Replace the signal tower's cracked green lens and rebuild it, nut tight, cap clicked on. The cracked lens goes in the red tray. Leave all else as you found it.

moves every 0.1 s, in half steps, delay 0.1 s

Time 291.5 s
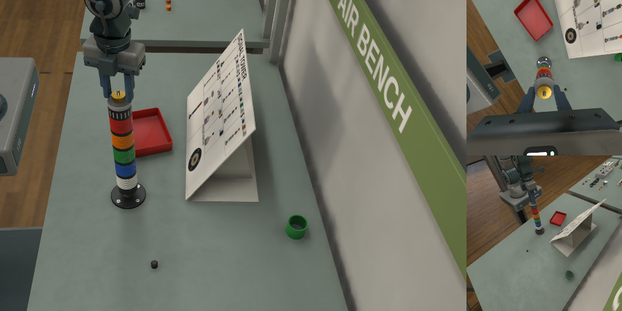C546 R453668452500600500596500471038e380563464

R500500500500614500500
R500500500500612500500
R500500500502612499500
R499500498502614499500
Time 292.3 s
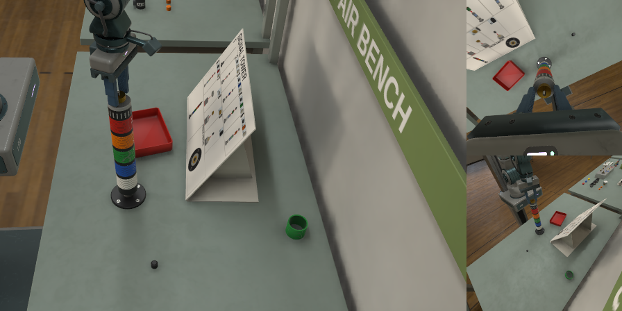C546 R453668452500600500461500408038e380563464

R500500500500614500500
R500500500500612500500e502500510
R500500500500612500500
R501500502502608499500
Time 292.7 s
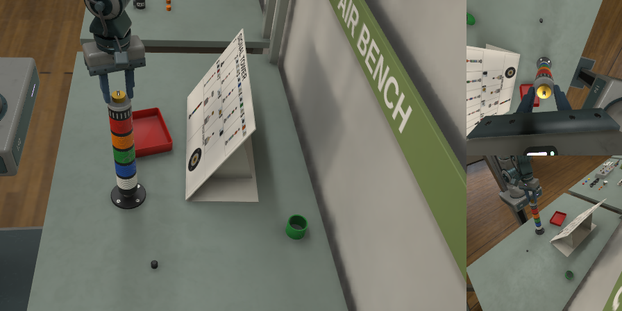C546 R453668452500600500406500466038e380563465

R499500498500592500462
R499498498500520500500
R500498500500442500500
R500498500500400500500
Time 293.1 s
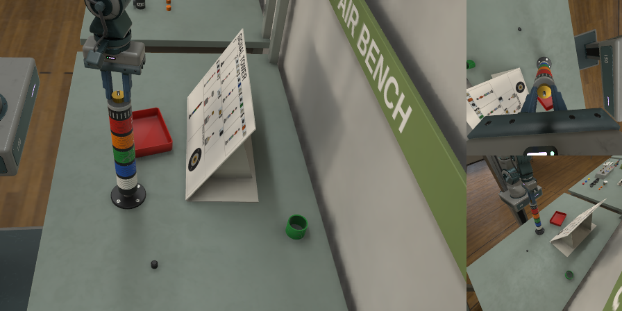C546 R453668452500600500400500503027e381563466

R500498500500388500500
R500498500500386500500
R498498501500386500500
R498498501500386500500
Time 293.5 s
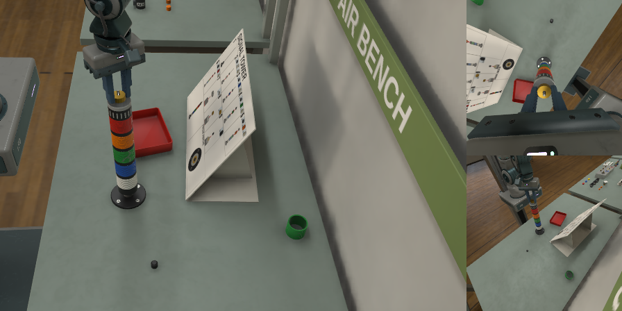C546 R453668452500600500429500429026e380563465

R498498501500386500500
R500498500500388500500
R500498500500388500500
R500498500500386500500
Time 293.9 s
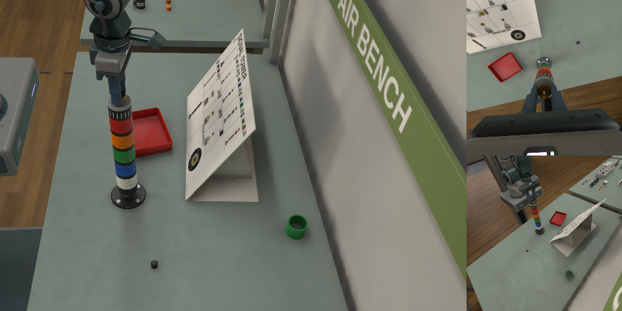C546 R453668452500600500504500400026e380563465

R500498500500386500500
R500498500500386500500
R500498500500386500500
R500498500500386500500
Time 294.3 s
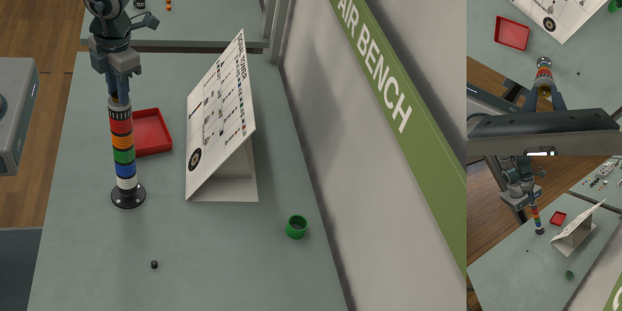C546 R453668452500600500577500436026e380562464

R498498501500386500500
R498500501500386500500
R500500500500386500500
R500500500500386500500
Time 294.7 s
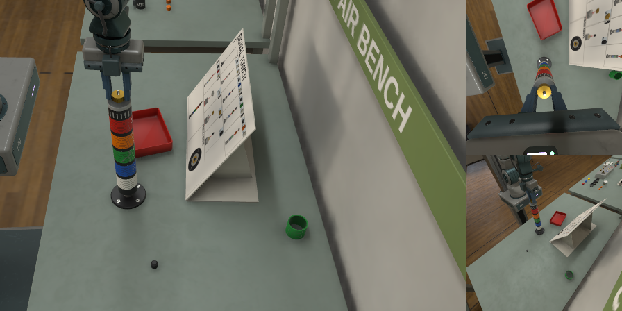C546 R453668452500600500599500515026e380562464

R500500500500388500500
R500500500500392500500
R500498500500402500500
R500496500500440500500
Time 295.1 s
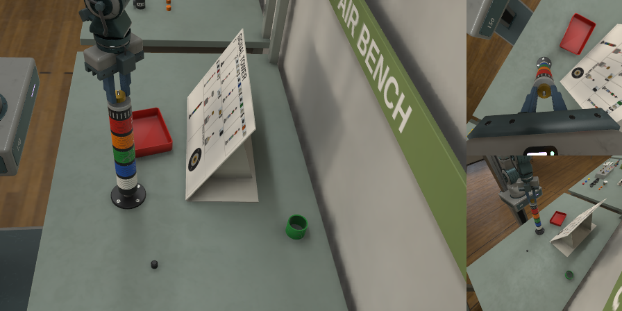C546 R454668452500600500558500581026e380562464

R499496498500478500500
R499494498
R500492500
hold
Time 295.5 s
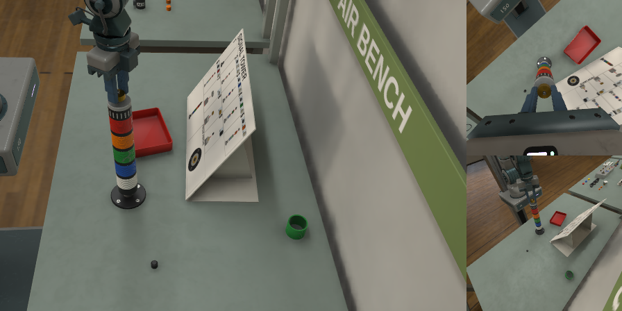C546 R454667452500600500543500590026e380562463

hold
hold
R500486500
R499470498
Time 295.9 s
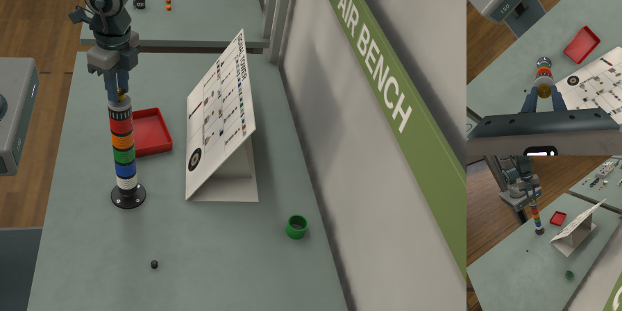C546 R454667452500600500543500590026e379562463

R500456500500504500500
R500452500500512500500
R500452500500532500500
R500456500500552500500
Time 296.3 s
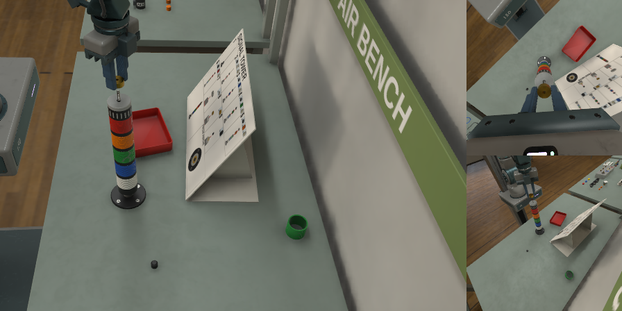C546 R454657452500600500549500587026e375562463

R502466499500572500500
R506478499500584500500
R512488497500588500500
R515498495501590502500
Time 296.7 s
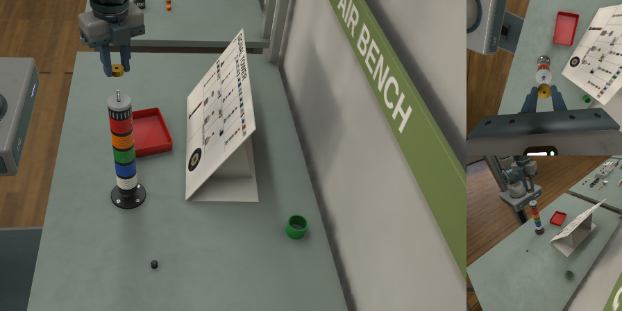C546 R454651452500600500587500550026e372561463

R521508493501590502500
R526516490500590500500
R536528486500590500500
R542538481500590500500
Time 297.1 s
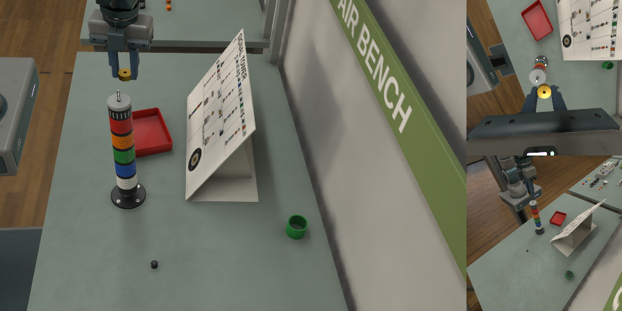C546 R459653450500600500599500486026e377562463

R550550480500588500500
R551560477499586498500
R550574475499578498500e582526512
R549584472500568500500
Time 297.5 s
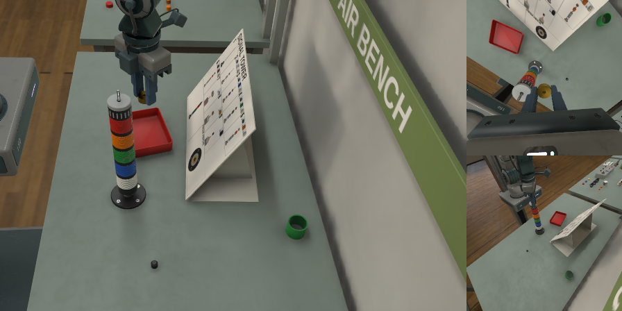C546 R469665445500600500571500429026e391565463

R545592469500552500500
R539596465499536498500
R528596465499518498500
R519598470
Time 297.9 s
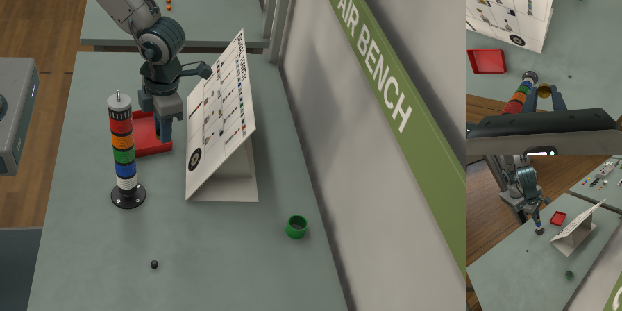C546 R478685439500600500543500410026e410573465

R511600471500488500500
R504602474500476500500
R498602475499466498500
R493604475499458498500
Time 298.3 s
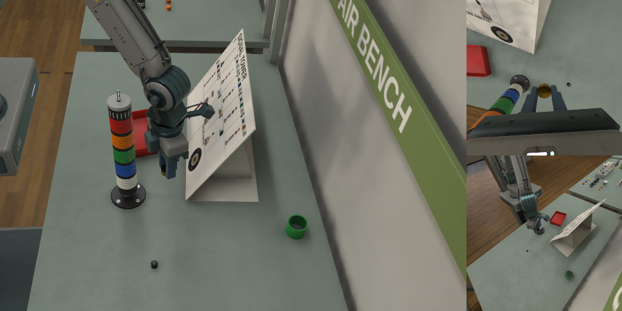C546 R480706433499600500552501414026e424583460

R490604472500452500500
R485602472500450500500
R484596474501450497500
R482588480499452498500
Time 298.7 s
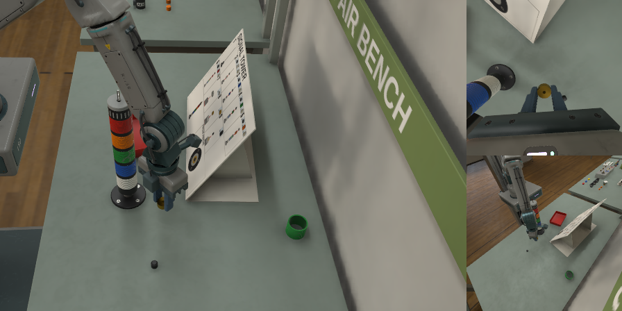C546 R478729427499600500578501438026e434594449

R486580484500460500500
R491570489500470500500
R495550494500484500500
R497532497
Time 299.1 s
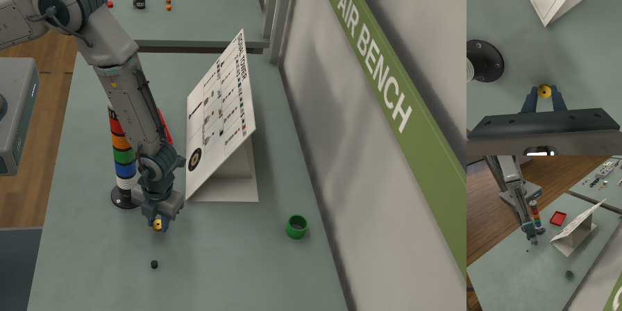C546 R475745424499600500592500460026e440606439

R498522501
R499518498
R499510498
R500504500500500500516
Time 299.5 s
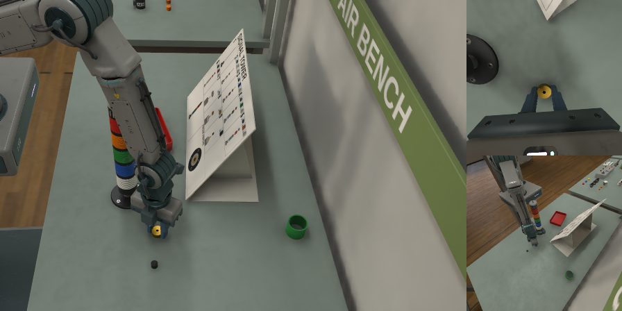C546 R475750423500600500592500461027e443610437

hold
hold
hold
R500498500
hold
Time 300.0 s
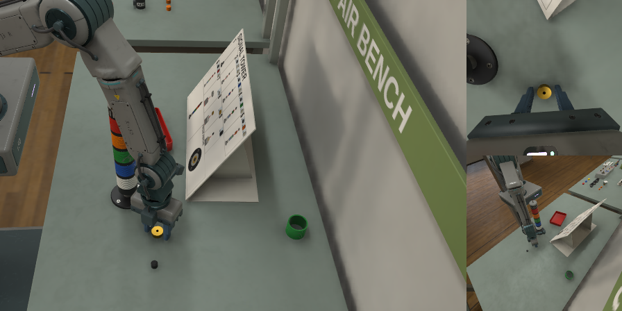C546 R475750423500600500592500461042e443611437

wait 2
R500484500
R498466501502500499506
R495450504513498494500
R492444508526496490507e438458425
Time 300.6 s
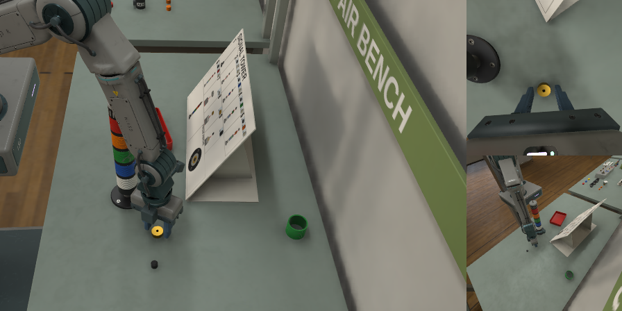C546 R475746424500600500592500461049e441608437

R484444507537496486500
R473446514543496483508
R459438521545496482500
R446428526546498481508
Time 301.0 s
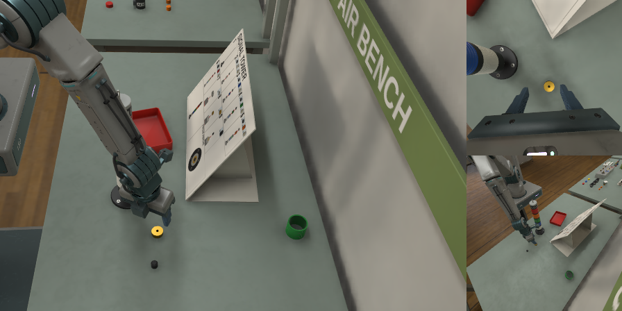C546 R472735426509597523593500464064e425601418

R435422531546500481500
R431420533546502481500
R434424534551502482500
R440432533553502481500e376530428
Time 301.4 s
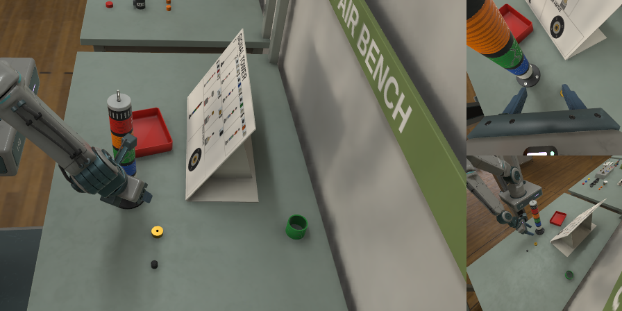C546 R459719432521583552593500464072e398598398

R454442534550504480500e395544437
R471454537545504482505
R493472543532502488500
R510488546516500493500
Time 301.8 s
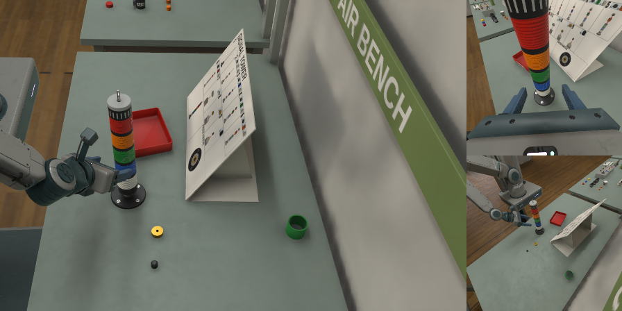C546 R449707439532557576592500461076e376605385

R518496551505500498497
R518496551
R517496543
R515498533
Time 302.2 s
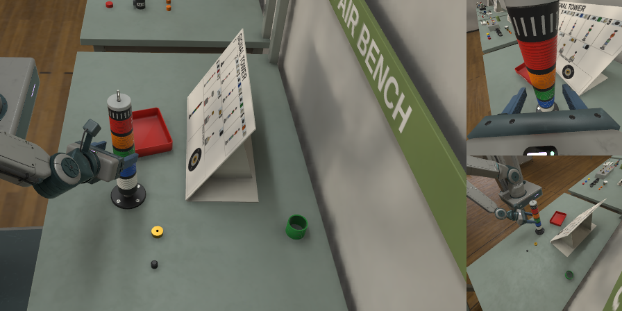C546 R452705449534550580592500461074e377610382

R508500518
R502500505500500500460
R500500500500500500460
R500500500500500500460
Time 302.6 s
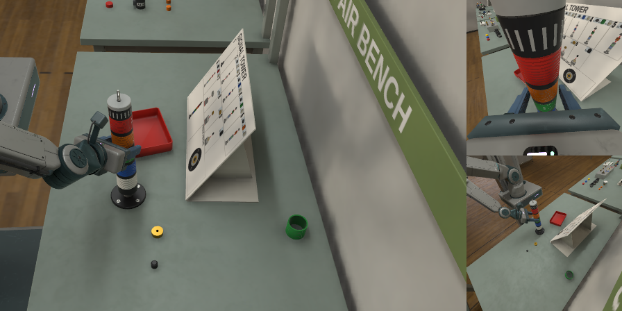C546 R454705454534550580592500461049e380611382

R500500500500500500490
R500500500500500500490
R500500500500500500490
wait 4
R500488500
R500474500
R501450502
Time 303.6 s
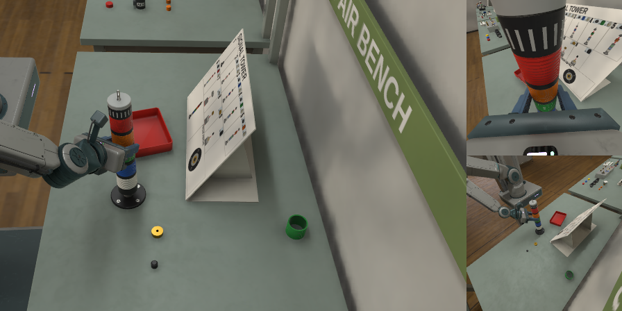C546 R454704454533550580592500461049e380611382

R500430500
R499414498
R499408498e466426552
R500406500e467428559
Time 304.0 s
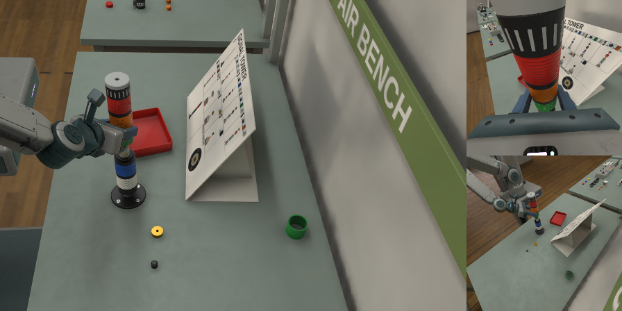C546 R454689454533551579592500461049e375599389

R502406499e468434560
R502406499e466440561
R501408502e467446563
R500410500e469450564
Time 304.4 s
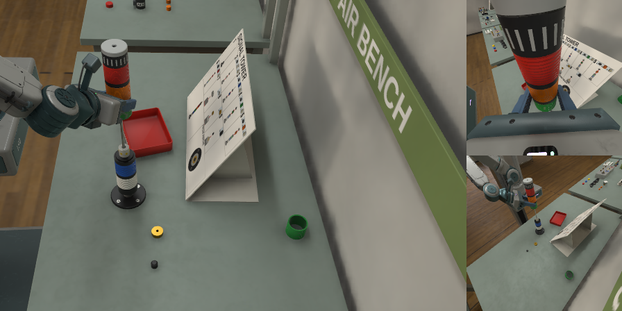C546 R454669454533551579592500461049e368584403

R500416500e472458561
R502434504e484470547
R503452507502496499500e493482529
R508466512502492499500e508494512
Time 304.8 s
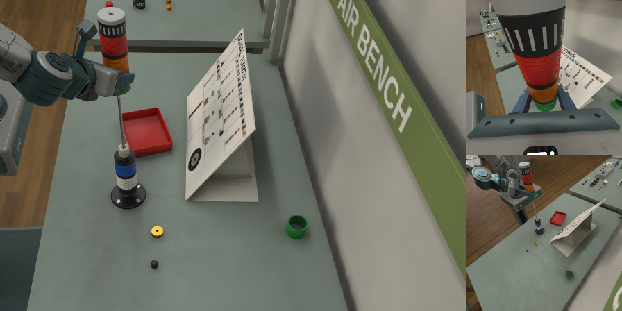C546 R454653454533551579592500462049e362575416

R514476518502488499500
R523486527502484499500
R529496535500480500500
R535506539500478500500
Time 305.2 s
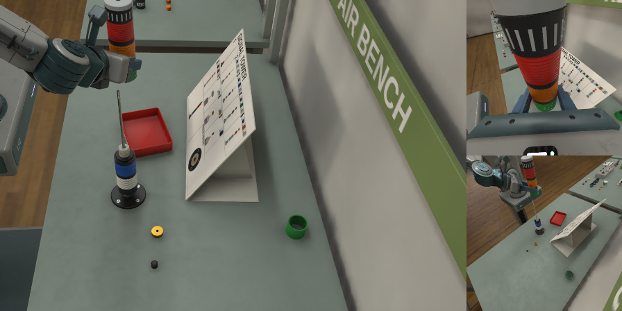C546 R458649459525550583596500471049e366575416

R541514543500478500500
R544522548500478500500
R542528551500478500500
R537538554500478500500
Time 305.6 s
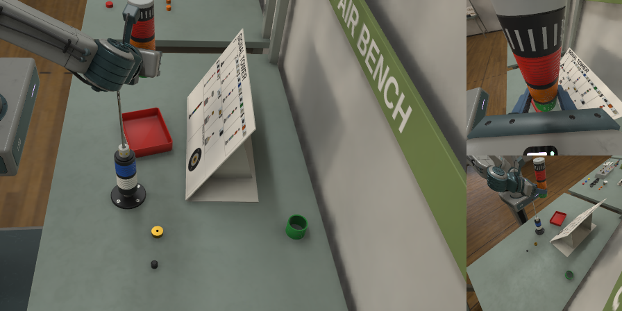C546 R467653468510550586599500488049e381581409

R531548554500478500500
R523556551501478497500
R516564550501478497500
R506572548500478500500
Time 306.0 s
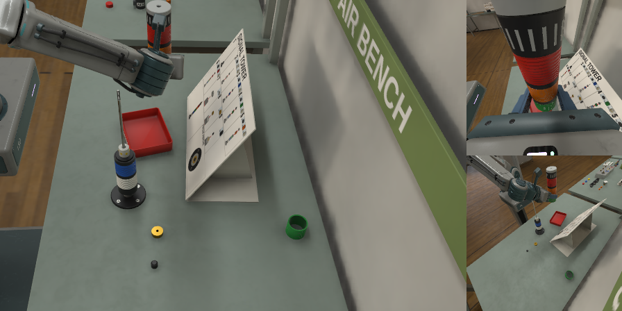C546 R473664480496550587600499505049e400590406

R498580549500478500500
R488588547500478500500
R481592541500478500500
R476594539500480500500
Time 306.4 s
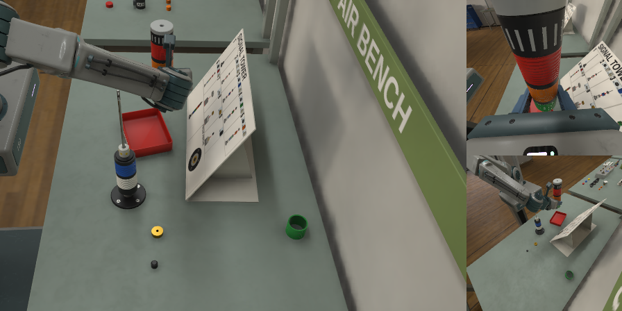C546 R472682490481550585598500522049e416603405

R473596538500480500500
R470594535499480498500
R470594531499480498500
R468594527500480500500
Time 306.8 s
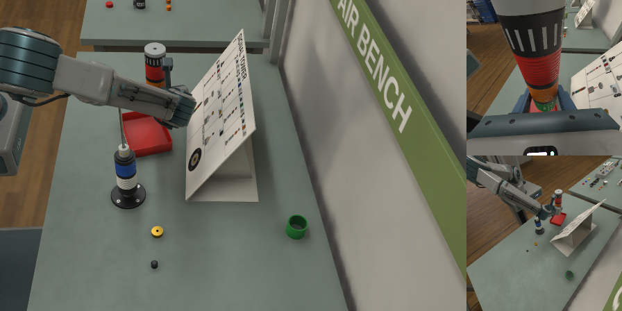C546 R466702498469550581593499536049e429617407

R470594526498482501500
R477586521498486501500
R481574517500490500500e535554524
R487554510500494500500
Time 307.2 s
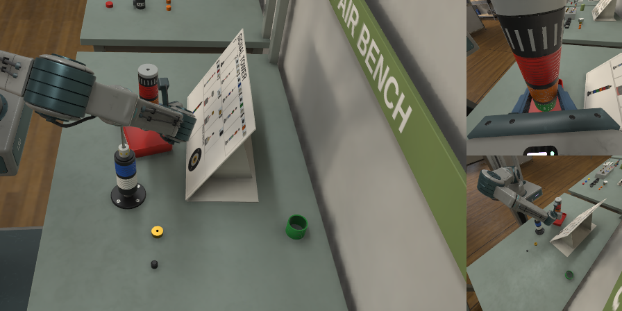C546 R461722503459550576588500547049e439631411

R494534505500496500500
R496514500
R499502498
R500498500
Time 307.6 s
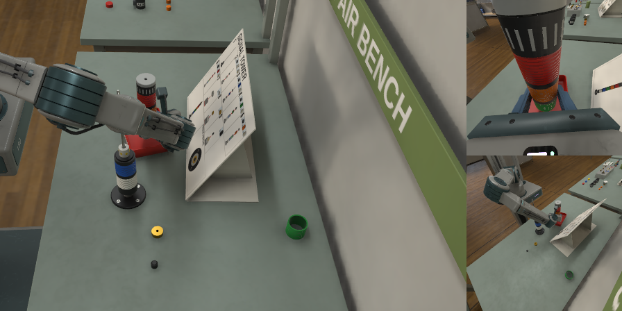C546 R459728504457550575587500550049e442637414

hold
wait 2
R500508500
R499522498
R499540498
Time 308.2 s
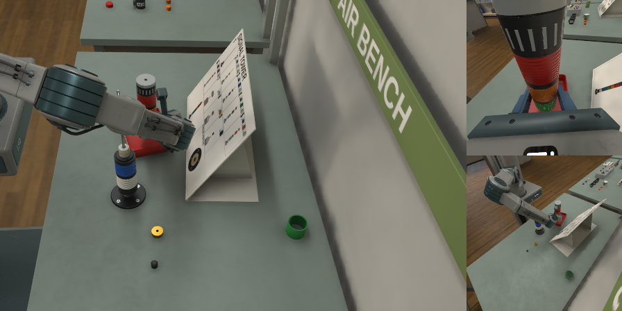C546 R459730504457550575587500549049e442638414

R499548498
R499544498
R501532497
R499520498
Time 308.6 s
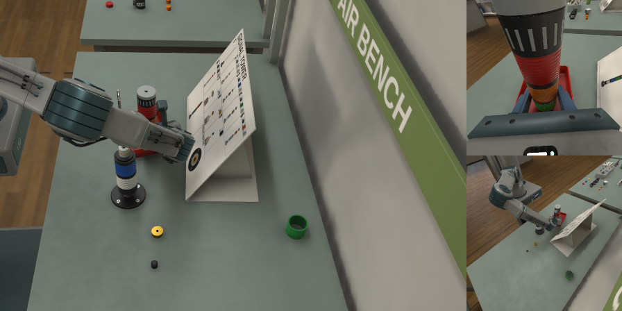C546 R459739504457550575587500550049e444645414

R499514498
hold
hold
hold
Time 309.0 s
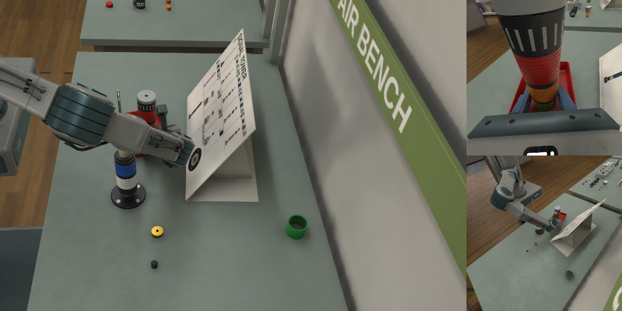C546 R459742504457550575587500549049e444648414

R500500500500500500514
R500500500500500500510
hold
hold
hold
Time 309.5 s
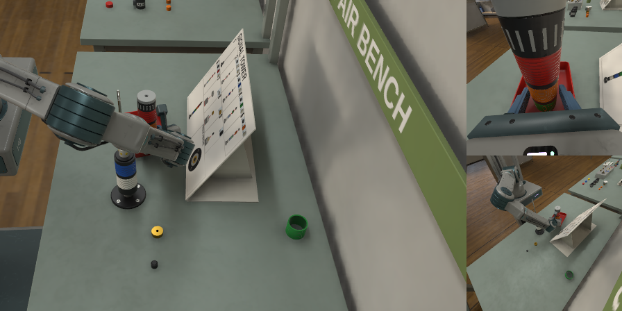C546 R459742504457550575587500549059e445648414

hold
R500492500
R500484500500500500497
R500480500500500500507
R500482500
R500488500
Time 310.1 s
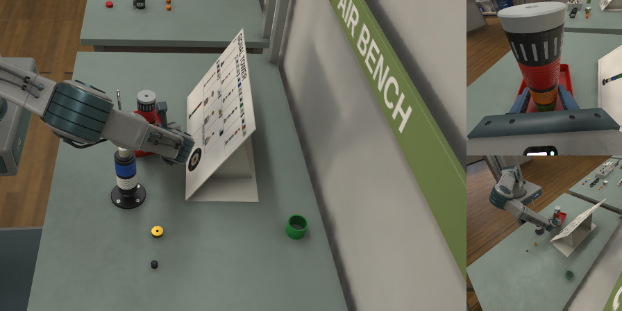C546 R459739504457550575587500549056e444646414

hold
hold
R500500500500500500460
R500500500500500500460
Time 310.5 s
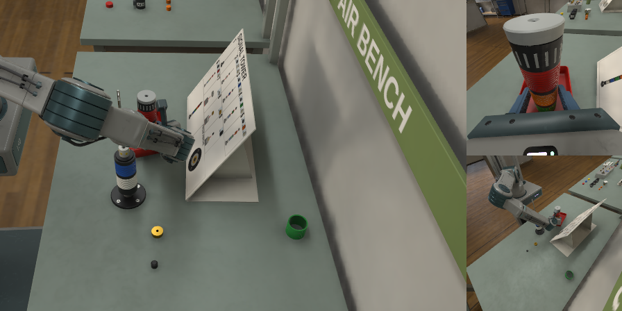C546 R459738504457550575587500549056e444645414

R500500500500500500460
R500500500500500500490
R500500500500500500490
R500500500500500500490
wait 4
R500494500
R500486500
R500476500
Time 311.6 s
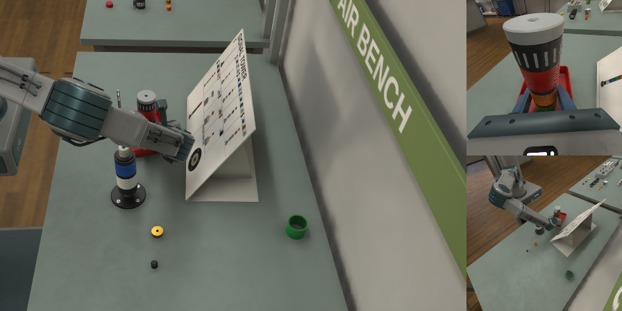C546 R459737504457550575587500549049e444645414

R500470500
R500472500
R500480500
R500490500
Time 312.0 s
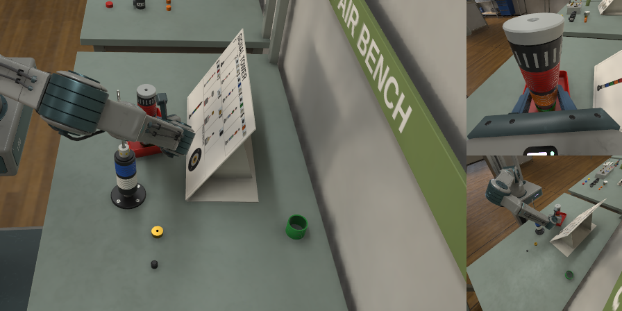C546 R459732504458550575587500549049e443640413

R500496500
hold
hold
R503488497500502500500
R508476494500504500500
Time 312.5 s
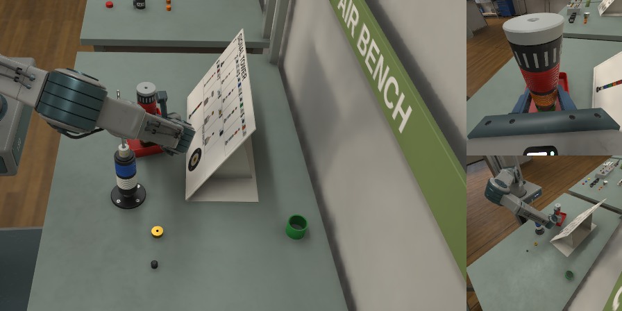C546 R459731504457550575587500549049e442640413

R520460487500510500500
R531450482500514500500
R540444478500518500500
R542446477500518500500
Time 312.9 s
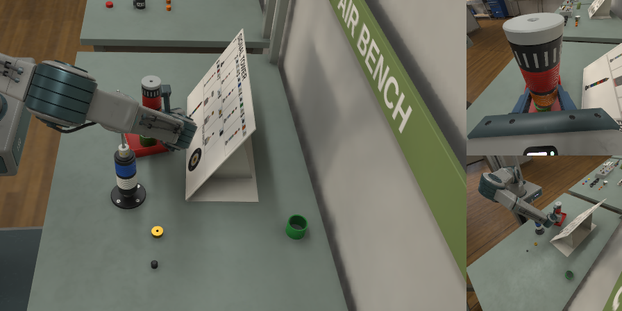C546 R464722501464550578591500542049e439634411

R544448476502520499500
R545450473502520499500
R545450473500520500500
R547450473501520502500
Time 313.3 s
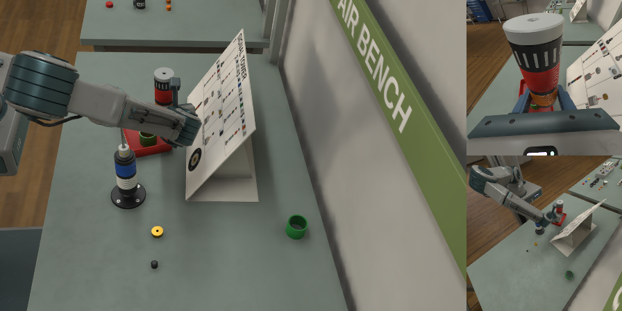C546 R474711495476550583596499529049e434627407

R547450473500520500500
R547452473500520500500
R548454470502520499500e481472497
R550454469502520499500e481474497
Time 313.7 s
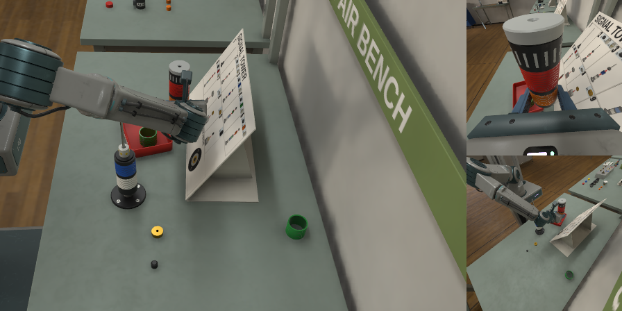C546 R484701489488550586599500514049e429621405

R552456468500520500500
R552456468500520500500
R554454465500522500500
R557454461500522500500
